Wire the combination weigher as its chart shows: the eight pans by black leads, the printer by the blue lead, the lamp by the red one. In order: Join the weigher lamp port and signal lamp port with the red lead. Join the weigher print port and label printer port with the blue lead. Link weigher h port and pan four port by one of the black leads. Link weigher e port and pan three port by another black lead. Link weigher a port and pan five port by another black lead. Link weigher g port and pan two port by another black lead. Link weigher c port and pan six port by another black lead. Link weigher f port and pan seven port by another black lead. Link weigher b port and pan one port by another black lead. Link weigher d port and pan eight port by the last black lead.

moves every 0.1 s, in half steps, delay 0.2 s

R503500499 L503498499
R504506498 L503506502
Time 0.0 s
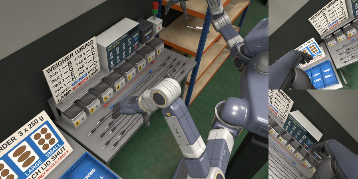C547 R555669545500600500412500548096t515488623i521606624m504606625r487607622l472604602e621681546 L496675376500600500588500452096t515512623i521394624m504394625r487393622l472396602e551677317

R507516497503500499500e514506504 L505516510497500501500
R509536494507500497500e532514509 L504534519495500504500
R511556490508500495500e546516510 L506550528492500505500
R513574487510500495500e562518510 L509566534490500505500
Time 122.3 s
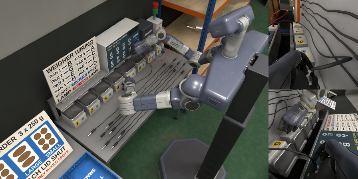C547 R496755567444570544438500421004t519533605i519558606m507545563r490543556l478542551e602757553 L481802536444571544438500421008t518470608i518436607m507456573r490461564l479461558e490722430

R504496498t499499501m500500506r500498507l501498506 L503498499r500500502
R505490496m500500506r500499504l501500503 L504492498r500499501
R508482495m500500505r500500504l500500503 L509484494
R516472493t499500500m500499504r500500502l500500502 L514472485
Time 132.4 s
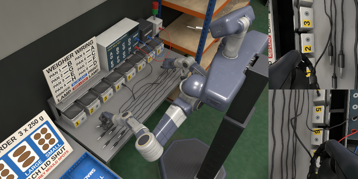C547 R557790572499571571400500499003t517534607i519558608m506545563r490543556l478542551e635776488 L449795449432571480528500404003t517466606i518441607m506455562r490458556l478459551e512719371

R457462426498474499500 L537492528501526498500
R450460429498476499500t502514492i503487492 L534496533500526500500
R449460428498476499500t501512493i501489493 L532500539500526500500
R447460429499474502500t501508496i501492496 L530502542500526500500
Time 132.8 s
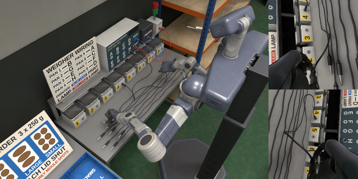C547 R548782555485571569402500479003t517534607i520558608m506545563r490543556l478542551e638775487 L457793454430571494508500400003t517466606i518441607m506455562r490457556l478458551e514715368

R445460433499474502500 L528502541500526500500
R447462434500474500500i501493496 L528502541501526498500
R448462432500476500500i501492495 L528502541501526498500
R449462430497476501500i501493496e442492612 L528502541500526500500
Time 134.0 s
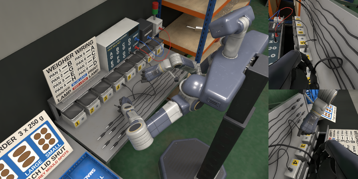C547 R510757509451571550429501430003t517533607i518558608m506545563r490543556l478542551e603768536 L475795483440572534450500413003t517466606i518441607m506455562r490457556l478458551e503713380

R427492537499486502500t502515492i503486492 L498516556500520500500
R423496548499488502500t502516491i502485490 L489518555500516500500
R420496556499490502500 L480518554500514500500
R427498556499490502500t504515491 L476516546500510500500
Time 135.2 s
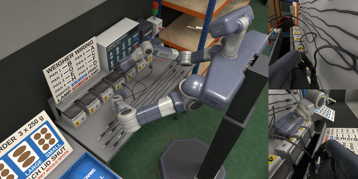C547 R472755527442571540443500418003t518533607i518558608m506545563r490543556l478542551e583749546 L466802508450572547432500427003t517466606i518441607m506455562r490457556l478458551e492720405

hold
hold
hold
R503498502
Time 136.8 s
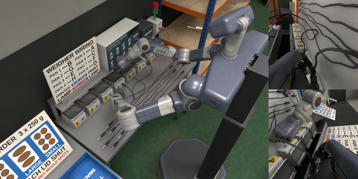C547 R471755528449578535443500418003t518533607i518558608m506545563r490543556l478542551e579745547 L464802509448573545434500425003t517466606i518441607m506455562r490457556l478458551e491719407

R493498507502500504500 L495498508
R496498507502500504500 L496498507
R497498505 L498498503
R501498503 L499498502
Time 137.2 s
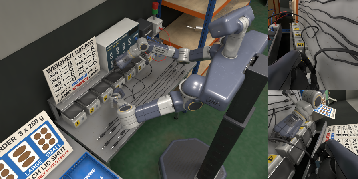C547 R469755530448577536443500418003t518533607i518558608m506545563r490543556l478542551e578744546 L463802511448573545434500424003t517466606i518441608m506455562r490457556l478458551e491719409

L502498501
hold
hold
R501498503 L501498503
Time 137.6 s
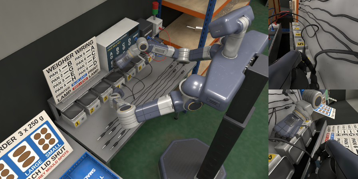C547 R468755531447577536443500418003t518533607i518558608m506545563r490543556l478542551e578743546 L462802511448573545434500424003t517466606i518441608m506455562r490457556l478458551e491719409

R496498507 L497498505
R493498507 L493498507
R492498509t500510495i502491495 L492498509i501507496
Rt499511494i502490494 Lt500491496i502509496
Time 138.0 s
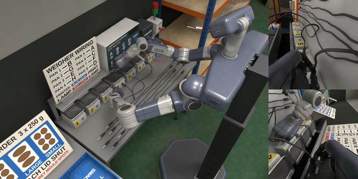C547 R468755531447577536443500418003t518533607i518558608m506545563r490543556l478542551e577743546 L462802511448573545434500425003t518466606i518441607m506455562r490457556l478458551e491719410

Rt500509496i502492496 L495500504t500493497i502507497
Rt500503499i501497499 Lt500497499i501502499
Rt500499500i500501500 Lt500501500i499499500
Rt500497500i499502500 Lt500503501i499497500
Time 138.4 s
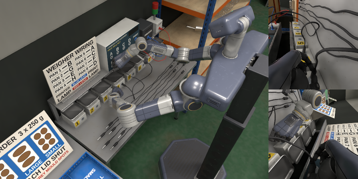C547 R467755532447577536443500418003t519533607i519558608m506545563r490543556l478542551e577742546 L461802512448573545434500424003t518466606i520442607m506455562r490457556l478458551e491720411

Rt500496500i499504500 Lt500504500i499496500
Rt500496500i499504500
Rt499499500i499505500m500499503r500499502l500499501 Li500497500m500501504r500501502l500501501
Rm500499507r500497503l501498505 Li499498500m500501506r500502506l501502505
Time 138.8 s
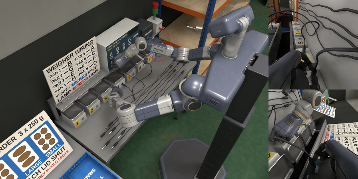C547 R466755532447577536443500418008t519530607i518560608m506545563r490543556l478542551e577742546 L460802512448573545434500424008t518469606i518438607m506455562r490457556l478458551e491720411

R506498499502502501500m500498507r500499505l500499504 L504498498m500500506r500501505l500501503
R512502496504504505500m500499507r500499503l501498504 L509500494502496501500t499500500m500500506r500501503l501502505
R517504492506506509500m500500505r500500502l500499504 L515500491503494502500m500500505r500502504l500500503
R521504489506508509500r500501504l501499504 L517498487502494504500m500500502
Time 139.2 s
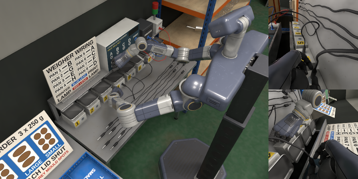C547 R467754532447576537443500418010t518529607i517565608m506543569r490541560l478540555e577742546 L460802512448573545435500424009t518470606i518436607m506456569r490459561l478460555e491720411

R519502488506508509500i500499500r500500504e518518502 L516498486501494503500m500500502r500501503l500500502
R514500492r500500503 Lm500500502r500500502
Rm500500501l500500501
Rr500499501 Lr500499501l501500501
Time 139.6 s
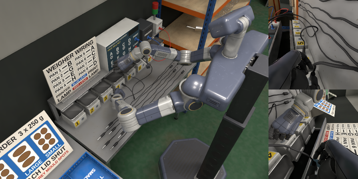C547 R470755530444571544438500421010t518529607i517565608m506543573r490541564l479539559e581747546 L463802509445571543438500421009t517470606i518435607m506456572r490461564l478460558e492721407

Lm500500501r500499501
Rr500499501 L504498500
R503498499t500505500i501495500r500500501 Lt500495500i500505500l500501500
hold
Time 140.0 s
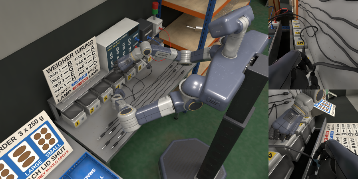C547 R470755530445571544438500421009t518530607i518564608m506543574r490540565l478539560e581748546 L463803509445571543438500421009t517470606i518435607m506456574r490460566l479460559e492721406

Ri501495500
Ri500496500 Li500505500
Rt500501500
Rt500502500 Lt500503499i500501499
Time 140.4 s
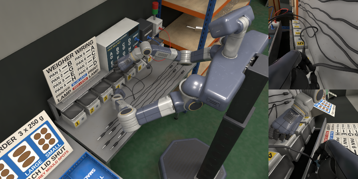C547 R470755530445571544438500421002t518534607i519559608m506543574r490540566l479539560e581747546 L463803509445571543438500421002t517465606i518440608m506456574r490460566l479461559e492721406

Rt500501500 Lt501498499i501504498m500500498r500500498l500499499
Rt500502498i501496498m500500499r500500499l500500499 Lt501496498i501504498m500500497r500500497l501499498
Rt500502500i500499500m500501500r499500500l501500500 Li501505498m500500497l501500497
Rt500502498i501497498r500500499 Lt500502501i500500501m500500502r500500502l500500501
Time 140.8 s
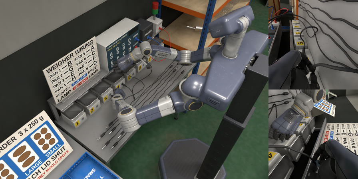C547 R470755530445571544438500421000t518536607i518557608m506543574r490540566l479539560e581747546 L463803509445571543438500421000t518465605i519444607m506456573r490460565l478461559e492721406

Rt500504498i501495497m500500497r500500497l501500498 Lt500496498i501505498m500500501r500500501l500500501
Rt500502499i501496498 Lt501491495i502509495m500500498r500499498l500499499
R501498503m500500497r500500497l500500497 L499498502t501489495i502510494r500500497
R497498505i500497499m500500497r500500497l500500497 L495498504t501490495m500500497r500500497l501500498
R494498510m500500497 L492498509t500492497i498508496m500500497r500500497l500500498
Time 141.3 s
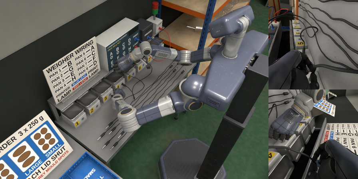C547 R470755530445571544438500421000t518537606i519556608m506543571r490540564l479539558e581747546 L464803509445571543438500421000t518464605i520445607m506456572r490460564l479460558e492721406

R490498512m500500497r500501498l500501498 L490498512t500494498i496505498m500500497l500500498
R489500514 L487500513t500495499i496505498m500500497r500500497l500500498
R487500518 L483498513t500495498i499505497m500500497r500499497l500499498
R486498519 L478498512t499497499i499504498m500500497l500499498
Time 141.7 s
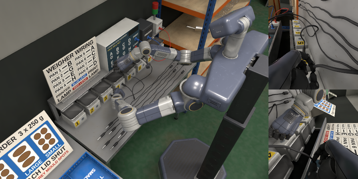C547 R469755530444571543439500421000t518536606i519556608m506544568r490540561l479539555e580746546 L463802510445571543438500421000t518463605i520445608m506456568r490459560l479460555e492721408

R485498521t499504499i501496499m500500499r500501499l500501499 L474498515i500503499m500499498
R487498520t499504498i501495498m500501498r500501498l500501498 L475498513t499497499m500499500r499499500
R492498521m500501497r500501497 L479498508
R494496517l500501498 L482496505m500500501
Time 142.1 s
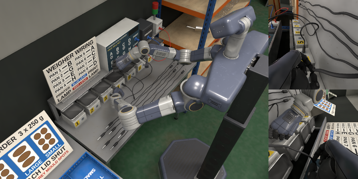C547 R467755531444571543439500421000t519536606i519555607m506544567r490541560l479540554e579745546 L461803512445571544438500422000t519464605i519445607m506456564r490459558l478459553e491722410

R491494518501502503500m500500498r499501498 L481494507t499496499i501504499
Rt499505498 L482494510i501505499m500500499r500499499l500500499
R489496517 Lt499495499r500499498
Rt499506498i501494498 L482498510m500500498l500499499
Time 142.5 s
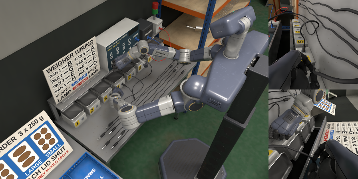C547 R466755532444571543439500421000t519536605i519555607m506545564r490542557l478542552e579745546 L461803512446572544437500422000t519464605i519445607m506455565r490458558l478459552e491722411

R491498518
R495500516 L482498505t499496499i500504499
R500500512 L489498503
R506498506 L495498497i500503499m500500501
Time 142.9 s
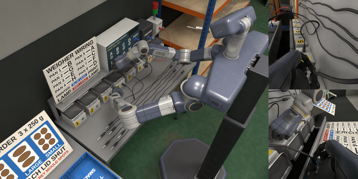C547 R466755532444571543439500421000t520536605i520555607m506545563r490543556l478542551e579745546 L461803513445571544438500422000t519464605i519446607m506455563r490457556l478458551e491722411

R511498502i500495498 L501496494r500500501l501501501
R512498500t499504498i500496498 L503496495t499497499i500502499m500500502
R510496499t499499500i499501499m500499504r500500503l501498502 L503496495t499501500i500498499m500501505r500500503
Rt500494501i499506499m500498508r501497505l501497504 Lt499505502i499493500m500501509r500501505l501502505
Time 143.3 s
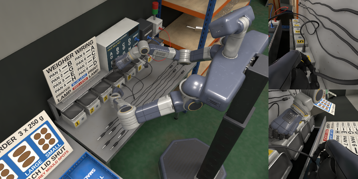C547 R467755532444570544438500421000t519537606i520555608m506545563r490543556l478542551e580746546 L461803512445571544438500422000t519464606i519445608m506455564r490457556l478458551e491722410

Rt500492502i499508499m500500507r500498505l500498504 Lt499507501i499492500r500502507l500501504
Ri499507500m500500506l500499503 Ll500501503
Rt499497500m500501504r500500502 Lm500500502r500502503l500500502
Rr500500502l501500502 Lr500500502
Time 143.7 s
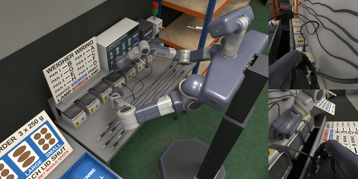C547 R468755532444570544438500421004t518533606i518561607m506543570r490540561l478539555e580746546 L461802512445571543438500421005t518468607i518439608m506457572r490458562l479460556e491721409

Rt500500499r500500502 Lm500500501r500500502l500500502
R504494498i500499500r500500502l501500502 L504494500r500500501l500500502
R507486497r500500502l500500502 L508488498
R513476494r500500502 L511478490
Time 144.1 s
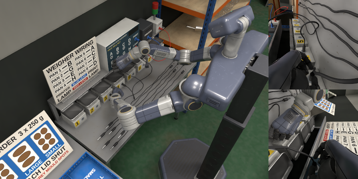C547 R468755532444570544438500421010t517530606i518565608m506544574r490540563l479539557e580746546 L461802511445571543438500421009t517470607i518436608m507457574r490459566l478460558e491721409

R524466492l500500501 L514468481
R536460487 L523460472
R547460485 L528458463
R549464486 L526462462
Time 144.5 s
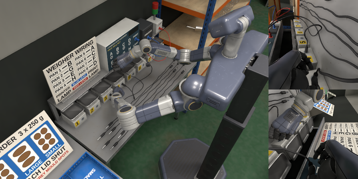C547 R470751531444570544438500421009t518530606i518564608m506544574r490540566l478539559e580746547 L463798509445571543438500421009t517470607i518436608m507457574r490460566l478461559e491717406

R540472492 L520470468
R525482497 L513482480
hold
hold
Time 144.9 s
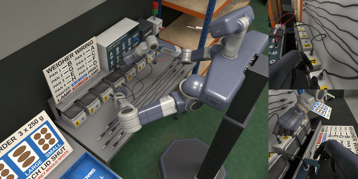C547 R479743528444570544438500421009t518530606i518564608m506544574r490540566l479539559e583747549 L468790501444571543438500421009t517470607i518436608m507457574r490460566l478461559e493709397

L502498501
hold
R510498499 L505496496
R520498498500502500500 L507494493502498501500
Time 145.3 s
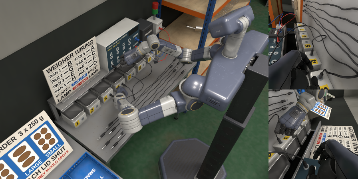C547 R480742528444570544438500421009t518530606i518564608m506544574r490540566l479539559e583747549 L468790500445571543438500421009t517470607i518436608m507457574r490460566l478461559e493709396

R537498497500506500500t500499500i500501500 L510490488502494501500i500499500
R557496496500510500500 L513484480500490500500
R578494497500512500500t500498500 L516480470499486502500t500501500i500499500
R592496496500514500500i500501500 L522480464499484502500
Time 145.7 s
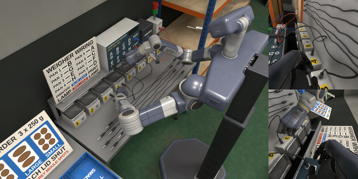C547 R484742527445571545437500423009t518530606i518564608m506544574r490540566l479539559e585748549 L469789499444571543440500420009t517470607i518436608m507457574r490460566l478461559e494708394

R599496496500514500500e543528503 L524480461500484500500t500502500i500499500
R599494496501516498500 L523480463500484500500
R597496499501516498500t499499500i499501500 L517484466500484500500i500498500
R593502506498516499500 L513488468500484500500t500501500
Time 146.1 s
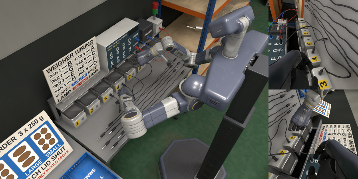C547 R503741527449570550429499429012t518528606i518565608m506544574r490540566l479539559e594755550 L473785491439571536449500414011t517471607i518435608m506457574r490460566l478461559e498704387

R585510518498516499500i500501500 L507494469500482500500
R577520532501516498500i500501500 L501498472500482500500
R568532545501516498500 L496502476500484500500
R560540559501518498500 L492504479500484500500
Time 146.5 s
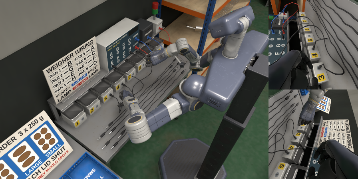C547 R523742528455570555422499438013t517527606i517566608m506544574r490540566l479539559e604762548 L475782483435571528461500408013t517473607i518433608m506457574r490460566l478461559e502702381

R555546567501516498500 L490504478500482500500
R554548569501516498500 L492506476499482502500
R555548567500516500500 L492506479499484502500
R554546565500516500500 L490504478500484500500
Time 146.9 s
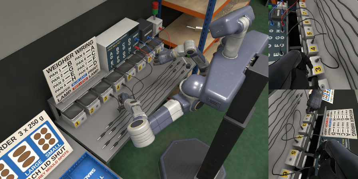C547 R537750541463570561415500448013t517527606i517567608m506544574r490540566l479539559e622772537 L473783478432571519474501404013t517473607i518433608m506457574r490460566l478461559e504704378

R553546566500518500500 L489504476500482500500
R552546568501518498500 L489506476500482500500
R553546566501516498500 L489506476500482500500e503502499
R554544565500516500500 L489506476500482500500
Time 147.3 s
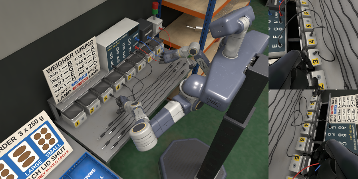C547 R548761556470571564409499459013t517527606i517567608m506544574r490540566l479539559e632779512 L470784472430571510486500401013t517473607i518433608m506457574r490460566l478461559e506707375

R553544566500516500500 L489506476500484500500
R552544568500516500500 L490506475500484500500
R553544571500516500500 L492506476499482502500
R551548570500516500500 L492508479499482502500
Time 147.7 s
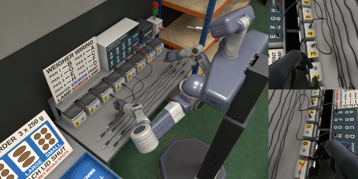C547 R560771571479571567404499471013t517527606i517567608m506544574r490540566l479539559e630778497 L467786466430571501499500400013t517473607i518433608m506457574r490460566l478461559e508708374

R549548569501516498500 L489512484500484500500
R549548569501516498500 L485516486500486500500
R542548569502516501500 L484524492500488500500
R532550570502516501500 L485530498500488500500
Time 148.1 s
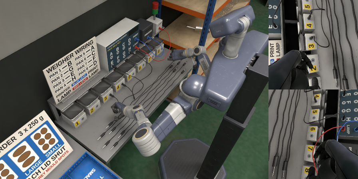C547 R571781586487571569402500482013t517527606i517567608m506544574r490540566l479539559e628778496 L465789461430571491512500401013t517473607i518433608m506457574r490460566l478461559e509712373

R520548569500516500500 L483532501500488500500
R510546570500516500500 L482534503500490500500
R504540566500514500500 L483532501499490502500
R503536556500512500500 L486528500499492502500
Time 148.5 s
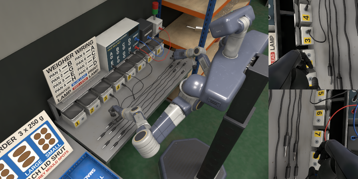C547 R578793602496571570400500494013t517527606i517567608m506544574r490540566l479539559e629778502 L461795460431571485522500402013t517473607i518433608m506457574r490460566l478461559e509719375

R501528543502510501500 L490520501500494500500e493516515
R499518528502506501500 L494514501500496500500
R498510515 L497508501500498500500
hold
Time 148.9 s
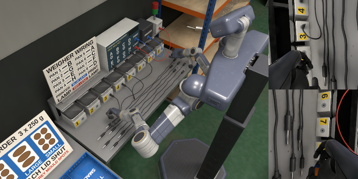C547 R579801615503571570400500504013t517527606i517567608m506544574r490540566l479539559e632778511 L457801460432571480528500404013t517473607i518433608m506457574r490460566l478461559e508725378

hold
hold
R503498499
R503500499500502500500
R502508501 L502506501
